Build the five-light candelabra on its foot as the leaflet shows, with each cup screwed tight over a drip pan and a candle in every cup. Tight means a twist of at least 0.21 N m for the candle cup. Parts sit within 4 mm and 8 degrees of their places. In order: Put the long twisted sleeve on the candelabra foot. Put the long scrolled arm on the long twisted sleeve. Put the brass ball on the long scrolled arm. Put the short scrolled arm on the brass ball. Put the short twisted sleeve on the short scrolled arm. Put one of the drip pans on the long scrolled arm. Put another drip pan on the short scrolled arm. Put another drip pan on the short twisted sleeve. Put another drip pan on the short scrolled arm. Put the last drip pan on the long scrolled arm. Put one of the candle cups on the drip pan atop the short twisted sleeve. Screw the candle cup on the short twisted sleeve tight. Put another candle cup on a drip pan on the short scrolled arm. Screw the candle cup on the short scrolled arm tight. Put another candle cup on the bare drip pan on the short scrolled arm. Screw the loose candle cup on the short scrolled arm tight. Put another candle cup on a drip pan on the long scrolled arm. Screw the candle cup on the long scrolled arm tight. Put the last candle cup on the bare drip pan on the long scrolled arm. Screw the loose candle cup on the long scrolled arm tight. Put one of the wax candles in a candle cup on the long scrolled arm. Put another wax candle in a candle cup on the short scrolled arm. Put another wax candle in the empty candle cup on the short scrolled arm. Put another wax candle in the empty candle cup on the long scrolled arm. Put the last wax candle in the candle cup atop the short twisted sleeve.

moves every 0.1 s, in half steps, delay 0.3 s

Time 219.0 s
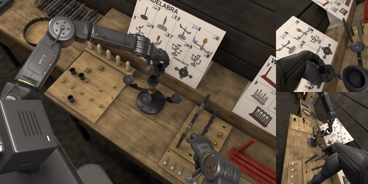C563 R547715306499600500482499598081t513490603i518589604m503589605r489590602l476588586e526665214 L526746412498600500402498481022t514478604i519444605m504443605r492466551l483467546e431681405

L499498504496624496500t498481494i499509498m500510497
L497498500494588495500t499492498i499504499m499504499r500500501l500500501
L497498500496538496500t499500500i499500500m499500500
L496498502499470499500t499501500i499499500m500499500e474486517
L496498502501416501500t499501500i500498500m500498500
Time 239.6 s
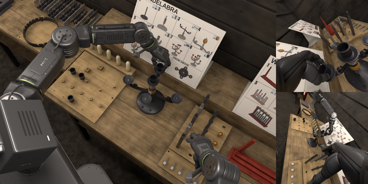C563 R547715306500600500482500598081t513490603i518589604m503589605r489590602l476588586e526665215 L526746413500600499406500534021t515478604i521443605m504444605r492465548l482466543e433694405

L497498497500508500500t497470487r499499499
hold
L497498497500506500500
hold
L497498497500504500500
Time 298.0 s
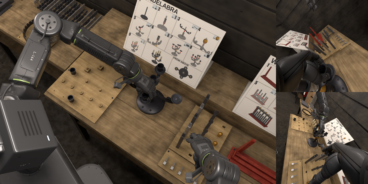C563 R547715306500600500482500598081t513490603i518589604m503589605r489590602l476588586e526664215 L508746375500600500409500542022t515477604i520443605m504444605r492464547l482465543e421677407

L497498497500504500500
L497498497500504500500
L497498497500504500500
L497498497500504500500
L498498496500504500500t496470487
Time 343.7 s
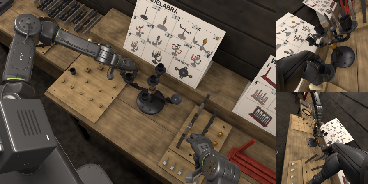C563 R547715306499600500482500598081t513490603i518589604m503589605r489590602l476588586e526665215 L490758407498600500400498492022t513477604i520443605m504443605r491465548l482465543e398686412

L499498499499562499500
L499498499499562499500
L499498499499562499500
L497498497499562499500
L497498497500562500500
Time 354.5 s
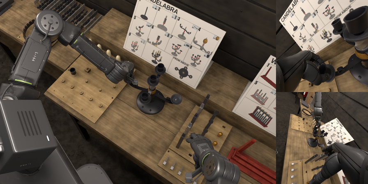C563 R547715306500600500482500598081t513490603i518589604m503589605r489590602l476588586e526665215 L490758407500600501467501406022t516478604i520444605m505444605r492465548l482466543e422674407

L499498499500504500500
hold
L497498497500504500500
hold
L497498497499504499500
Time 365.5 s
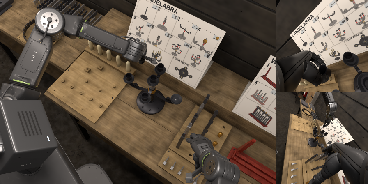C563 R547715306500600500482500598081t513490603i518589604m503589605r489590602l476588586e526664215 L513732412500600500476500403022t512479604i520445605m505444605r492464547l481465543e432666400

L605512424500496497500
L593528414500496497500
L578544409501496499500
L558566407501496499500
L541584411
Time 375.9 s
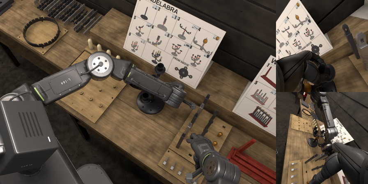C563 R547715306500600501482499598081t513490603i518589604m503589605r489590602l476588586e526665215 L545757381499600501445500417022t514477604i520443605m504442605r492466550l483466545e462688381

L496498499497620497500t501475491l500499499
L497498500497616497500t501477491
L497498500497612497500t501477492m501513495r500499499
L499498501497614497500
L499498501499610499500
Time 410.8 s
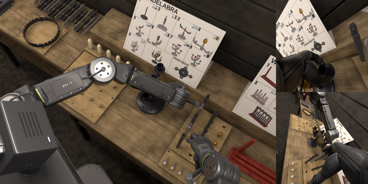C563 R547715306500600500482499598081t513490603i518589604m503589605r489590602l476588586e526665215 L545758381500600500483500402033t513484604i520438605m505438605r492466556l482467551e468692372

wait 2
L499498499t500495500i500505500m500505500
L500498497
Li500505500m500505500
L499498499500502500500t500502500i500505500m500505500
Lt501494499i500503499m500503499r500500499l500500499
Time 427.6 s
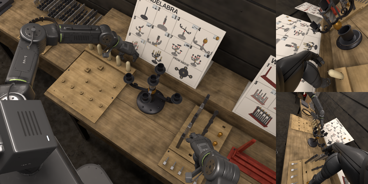C563 R547715306500600500482500598081t513490603i518589604m503589605r489590602l476588586e526665215 L489767437501600510400500510042t512488604i520433605m505433605r492466555l482467550e400699412

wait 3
L500498497
L501498496
hold
hold
L499498499
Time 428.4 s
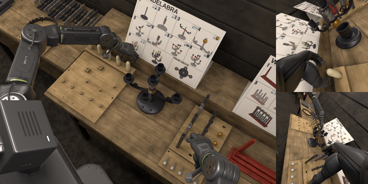C563 R546715306500600500482500598081t513490603i518589604m503589605r489590602l476588586e526665215 L490767437501600510400500510042t512488604i520433605m505433605r492466555l482467550e401699411

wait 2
L497508497
L496520496
L496528496e507506498
L497530497
L497530497
L497528497t501497500i500503500m500503500
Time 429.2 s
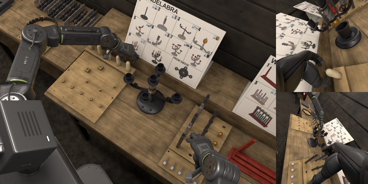C563 R546715306500600500482500598081t513490603i518589604m503589605r489590602l476588586e526665215 L489770436501600510400500510042t512488604i520433605m505433605r492466555l482467550e401700411

L500518497t501492500i500509500m500508500
L500508497t500488500i500512500m500512500
L499502499t500489500i500512500m500512500
Lt500491500i499506500m500505500
L499498499500502500500t500498500i499504500m500504500
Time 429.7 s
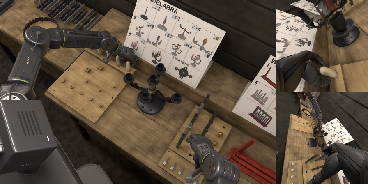C563 R546715306500600500482500598081t513490603i518589604m503589605r489590602l476588586e526665215 L489775436501600510400500510032t513483604i520439605m505439605r492466555l482467550e403702411

Lt501496499i499504499m500502499
Lt501489496i499508497m499506497r500500498l500500498
Lt502482493i499510496m499507496
Lt502483494r500500497l501500498
Lt502483495i498511497m500507498l501500498
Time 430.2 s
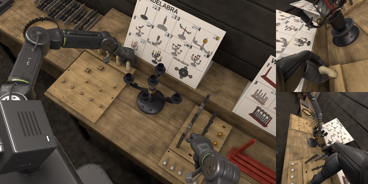C563 R546715306500600500482500598081t513490603i518589604m503589605r489590602l476588586e526665215 L489776436501600510401500510016t512476604i520447606m505448605r492466555l482467550e403702411

Lt502486496i498510497m500506498r500500498
L499494499t501489497i498509498m500504499r499500498l500500498
L499476499r499500498l500500498
L499454499r500500498
L497434497r500499498l500500498
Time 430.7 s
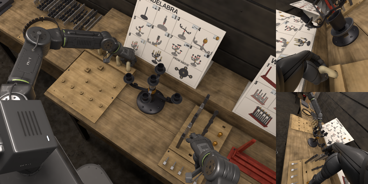C563 R546715306500600500482500598081t513490603i518589604m503589605r489590602l476588586e526665215 L489776436501600510401500511015t512475604i520447605m505449605r492466552l483467547e403702411

L498420496
L502400494e483458501
L508382488t502487496m500505498r500499499l500499499e489452503
L514372481499500499500t502485496i498510497e493448499
L524370470t502483495i498511496m500506498r500499499
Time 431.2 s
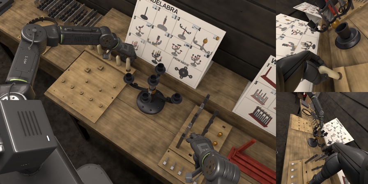C563 R546715306500600500482500598081t513490603i518589604m503589605r489590602l476588586e526665215 L489764436502599510401500510015t512475604i520447606m505449605r492466549l482467544e399696412

L536376460t502482494m500507497l500499499
L547382450497500500500i498512496r500499499
L559394440t502486495i499510496m500505498
L567406431t502488497i499509497m500504499
L576418423499500499500e569454489
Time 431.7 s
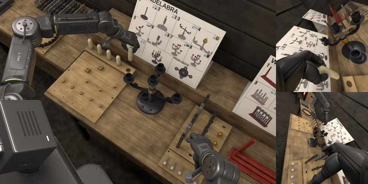C563 R546715306500600500482500598081t513490603i518589604m503589605r489590602l476588586e526665215 L495737431502600509401501510014t512475604i520447606m505449605r492465548l482466543e400686411

L583432419497500497500i498508497e576454484
L588448413
L592464408
L593480404499500499500
L593494404t502487496i498509497m500504498
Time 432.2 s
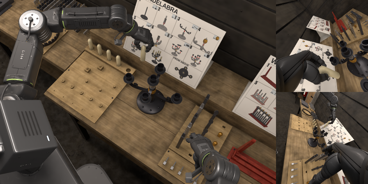C563 R547715306500600500482500598081t513490603i518589604m503589605r489590602l476588586e526665215 L513717413503600507401502510015t512476604i520448605m505449605r492464547l482465542e414676409

L591512404497500497500t502485495i498510497m500505498e597490460
L588528407t503483494i498511496m500506497
L580550416t503482494
L571570426
L551580449
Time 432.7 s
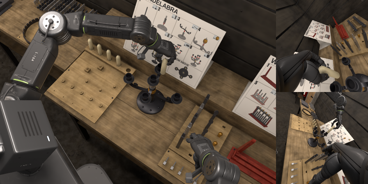C563 R547715306500600500482500598081t513490603i518589604m503589605r489590602l476588586e526665215 L532716394503600506401502510014t512475604i520447605m505449605r492464547l482465542e435673401

L531576468
L510552485
L498526496
Lt501488496i498509497m500503499
L494502500499500499500
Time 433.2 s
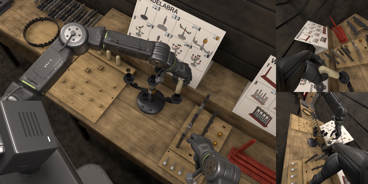C563 R547715306500600500482500598081t513490603i518589604m503589605r489590602l476588586e526665215 L545731381503600506401502510014t512475604i520447605m505449605r492464547l482465542e447679395

L497500500
hold
hold
L497504500
L496508499503500500500
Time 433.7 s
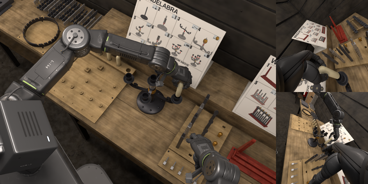C563 R547715306500600500482499598081t513490603i518589604m503589605r489590602l476588586e526665215 L545733381504600505401503510015t512475604i520447605m505449605r492464547l482465542e447680395

L496512499
L497512500
L497514500501500501500
L497514500e508500494
L497512500e507502495
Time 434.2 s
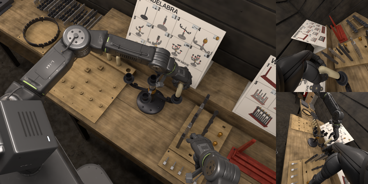C563 R547715306500600500482499598081t513490603i518589604m503589605r489590602l476588586e526665215 L545735381504600506401503510015t512475604i520447605m505449605r492464547l482465542e447681395

L497512500
L494512500
L494514500
L496512499
L496512499
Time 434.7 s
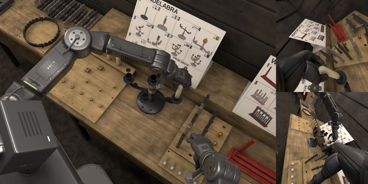C563 R547715306500600500482499598081t513490603i518589604m503589605r489590602l476588586e526665215 L545738381503600507401502510015t512475604i520447605m505449605r492464547l482465542e448682395

L496512499
L497514500
L497512500
hold
hold
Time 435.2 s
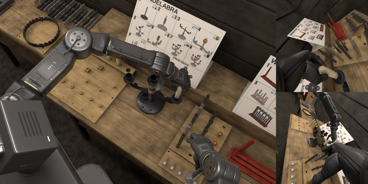C563 R547715306500600500482499598081t513490603i518589604m503589605r489590602l476588586e526665215 L545741381503600507401502510015t512475604i520447605m505449605r492464547l482465542e448683395

Lt502489497i499507498m500503499
L497500500500498500500t501496499i500503499m500501500
Lt500501500i500499500m500499500
L497496500t500501500
L496478499500498500500t500501500i499498500m500498500
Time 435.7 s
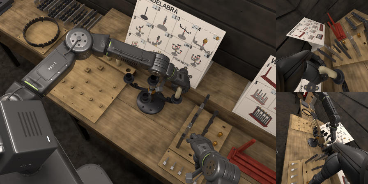C563 R547715306500600500482499598081t513490603i518589604m503589605r489590602l476588586e526665215 L545742381503600507401502510015t512476604i520447605m505449605r492464547l482465542e448684395

L493454499t500502500i500498500m500497500
L481430507t500504500i500495500m500495500
L463422521t500502500i500497500r500501502l500501502e464458516
L438434546t501507500i500493500m500492500r500503503
L416460570501500501500t501502500i500498500m500496500r500501505l501501505
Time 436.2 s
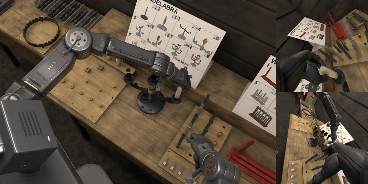C563 R547715306499600500482499598081t513490603i518589604m503589605r489590602l476588586e526665215 L544736381503600507400502508022t512479604i520443605m505445605r492464547l482465542e447681395

L403490585t501505500i500495500m500494500r500501503l501501503
L401512591501502501500t500502500i500498500m500497500r500500502e406512545
L401526591t500503500i500496500m500496500r500500502l500500501
L403534588r500500502l500500501
L405542586501500501500t500502500l500500501
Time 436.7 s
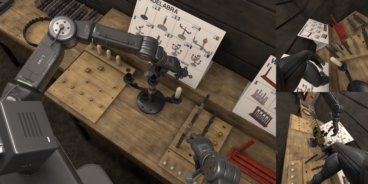C563 R547715306499600501482499598081t513490603i518589604m503589605r489590602l476588586e526665215 L530728393503600508400502508035t513484604i520437606m505437605r492466552l482467547e430677405

L406548585t500502500i500498500m500499500r500500502l500500501
L409552585i500499500l500500501e426528514
L410554583l500500501
L411556582501500501500l500500501
L413560580l500500501
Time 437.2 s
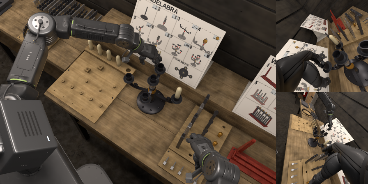C563 R547715306499600500482499598081t513490603i518589604m503589605r489590602l476588586e526665215 L509737413503600509400502509041t512487604i520434606m505434605r492466555l482467548e410684411

L414564579503500503500
L415568577
L420574576
L426576571501500501500
L440574556
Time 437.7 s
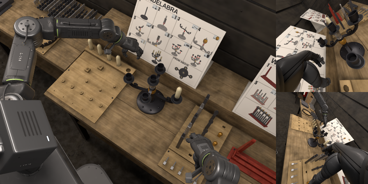C563 R546715306500600500482500598081t513490603i518589604m503589605r489590602l476588586e526665215 L489752433502600510400501510041t512488604i520434606m505434605r492466555l482467550e396691412

L457564539e499526499
L476542521e506512500
hold
hold
hold
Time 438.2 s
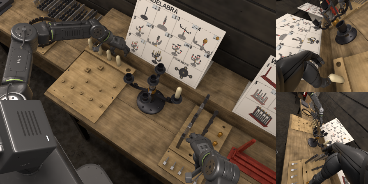C563 R546715306500600500482500598081t513490603i518589604m503589605r489590602l476588586e526665215 L477767445502600510400501510041t512488604i520434606m505434605r492466555l482467550e392698411

hold
L498510496
L497520497
L497528497
L497530497500498500500
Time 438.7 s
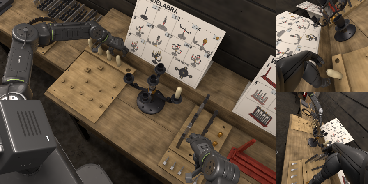C563 R546715306500600500482500598081t513490603i518589604m503589605r489590602l476588586e526665215 L477768445501599510400500510041t512488604i520434606m505434605r492466555l482467550e393698411

L498530496
L499528499t500497500i500503500m500503500
L499520499t500492500i500509500m500508500
L499508499501502499500t500497500i500501500m500501500
Lt501491499i500504499m500504499r500500499l501500499
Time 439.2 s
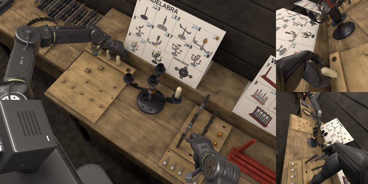C563 R546715306500600500482500598081t513490603i518589604m503589605r489590602l476588586e526665215 L476775445501600510400500509038t512486604i520435606m505436605r492466555l482467550e394701411

Lt500498501i500505500m500504500r499500500l501500500
L499498499500502500500t500493500i500510500m500511500
Lt500499500i500501500m500501500r500500501l500500501
Lt501489497i499504498m500504498r500500499l500500499
Lt500501500i500504500m500504500r501500500l500500501
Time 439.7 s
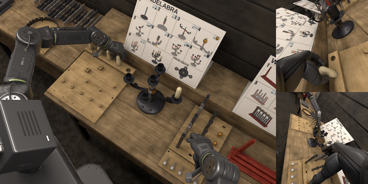C563 R546715306500600500482500598081t513490603i518589604m503589605r489590602l476588586e526665215 L476776445502599510400501510023t513479605i520444606m505444605r491466555l482467550e394702411

Lt500497500i500504500m500503500l501500500
Lt501490497i499508498m500505498r500500498l500500498
Lt502481494i498508497m500506497l500500498
L500494497r499500497l500500498
L500476497i499510497m500507498r500500498l501500498
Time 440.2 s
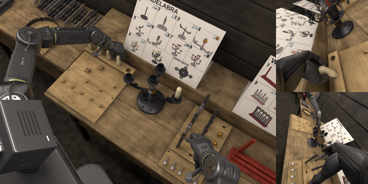C563 R546715306500600500482500598081t513490603i518589604m503589605r489590602l476588586e526665215 L476776445502599510401501510015t513475604i520447605m505449604r492466554l482467549e394702411

L500454497t501489497i499508498m500504499r500500498
L500436497r500500498l500500498
L504424496r500500498l500500498
L523414483r500500498
L543404469497500500500e514458505
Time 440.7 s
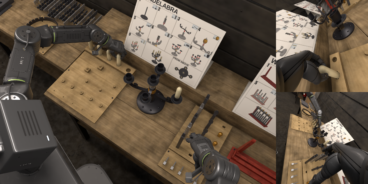C563 R546715306500600500482500598081t513490603i518589604m503589605r489590602l476588586e526665215 L477770445502599510401501510015t513475604i520446605m505448605r492466551l483467546e393699411

L563402457r500499498l500499499
L572402449
L580406446499500499500l500499499
L584408444497500497500t501487496m500505498r500499499l500499499
L586412442t501488497
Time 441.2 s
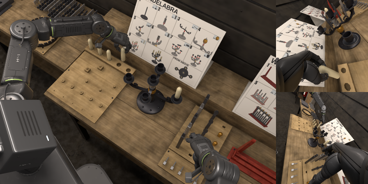C563 R546715306500600500482500598081t513490603i518589604m503589605r489590602l476588586e526665215 L488748437502600509401501510015t513475604i520446605m505449605r492466548l482466544e395691412

L587416441497500497500e575458494
L590420438497500497500m500504499r499499499
L593424438497500497500
L597432436497500497500
L597442436
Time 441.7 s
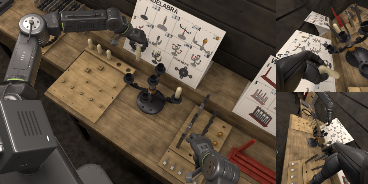C563 R546715306500600500482500598081t513490603i518589604m503589605r489590602l476588586e526665215 L508729425503600507401502510015t513475604i520446605m505448605r492465547l482465543e409683411

L582466444499500499500t501488496m500505498
L563488457t502486495i499510497m500506497
L534500474t502484495
L513502488t501489496i499508497m500504498
Lt501489497
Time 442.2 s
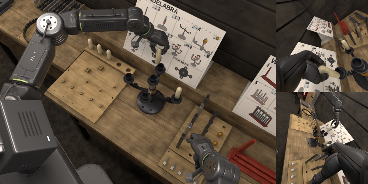C563 R547715306500600500482500598081t513490603i518589604m503589605r489590602l476588586e526665215 L525721414503600505401503510015t513475604i520446605m505449605r491464547l482465543e427678406

Li498508498
hold
hold
hold
hold
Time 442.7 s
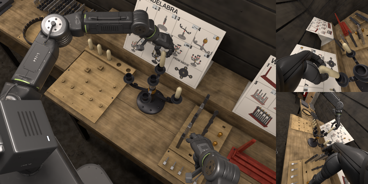C563 R546715306500600500482500598081t513490603i518589604m503589605r489590602l476588586e526665215 L527721412504600505401503510015t513475604i520446605m505449604r491464547l482465543e429678405

L494498500e504496498
Le504496498
hold
hold
hold
L496502502
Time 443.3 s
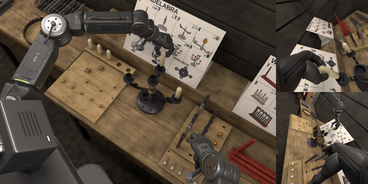C563 R547715306500600500482500598081t513490603i518589604m503589605r489590602l476588586e526665215 L527721412504600505401503510015t513475604i520446606m505449604r491464547l482465543e428677405

L495506503
L492508503497500500500
L493510502
L494510500
L497512500
L497512500
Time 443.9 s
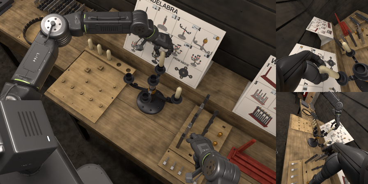C563 R547715306500600500482500598081t513490603i518589604m503589605r489590602l476588586e526665215 L527723413504600504401503510015t513475604i520446606m505449604r491464547l482465543e428678405

L497514500m499503499
L497512497
L497512497
L497512497
L496514499
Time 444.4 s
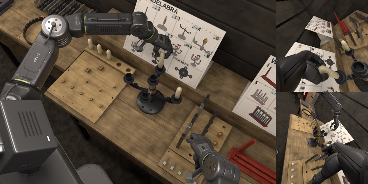C563 R547715306500600500482500598081t513490603i518589604m503589605r489590602l476588586e526665215 L526726413504600504401503510015t513475604i520446606m505449605r491464547l482465543e428680406

L496514499
L497512500
L497512500
L499510499
hold
